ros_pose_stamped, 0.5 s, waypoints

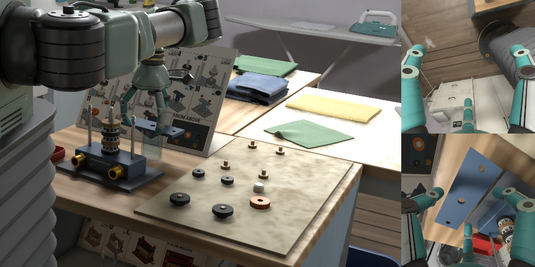R 627 -205 961, 0 0 -100, -92 38 0, 91, tips 0 -54 147, 46 27 146, -46 27 147. L 360 276 1176, 0 0 -100, 0 -100 0, 142, tips 0 82 147, 71 -41 147, -71 -41 147. Base. Camera -762 -519 1429, 94 12 -33, 15 -99 7
right_pose: {position: {x: 0.6269, y: -0.2051, z: 0.9613}, orientation: {x: -0.556, y: 0.831, z: -0.001, w: 0.000}}
right_gripper: {position: 0.0913}
right_thumb: {thumb_x: 0.0000, thumb_y: -0.0539, thumb_z: 0.1467}
right_index: {index_x: 0.0461, index_y: 0.0273, index_z: 0.1461}
right_middle: {middle_x: -0.0463, middle_y: 0.0268, middle_z: 0.1465}
left_pose: {position: {x: 0.3602, y: 0.2756, z: 1.1757}, orientation: {x: 1.000, y: 0.000, z: -0.001, w: 0.001}}
left_gripper: {position: 0.1421}
left_thumb: {thumb_x: 0.0000, thumb_y: 0.0820, thumb_z: 0.1466}
left_index: {index_x: 0.0711, index_y: -0.0410, index_z: 0.1465}
left_middle: {middle_x: -0.0711, middle_y: -0.0410, middle_z: 0.1465}
base: {forward: 0.0000, left: 0.0000, turn_left: 0.000}

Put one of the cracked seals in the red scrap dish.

right_pose: {position: {x: 0.6220, y: -0.2036, z: 1.0365}, orientation: {x: -0.556, y: 0.831, z: -0.001, w: 0.000}}
right_gripper: {position: 0.0819}
right_thumb: {thumb_x: 0.0000, thumb_y: -0.0499, thumb_z: 0.1467}
right_index: {index_x: 0.0392, index_y: 0.0225, index_z: 0.1461}
right_middle: {middle_x: -0.0404, middle_y: 0.0235, middle_z: 0.1465}
left_pose: {position: {x: 0.3599, y: 0.2757, z: 1.1757}, orientation: {x: 1.000, y: 0.000, z: -0.001, w: 0.001}}
base: {forward: 0.0001, left: 0.0002, turn_left: 0.000}
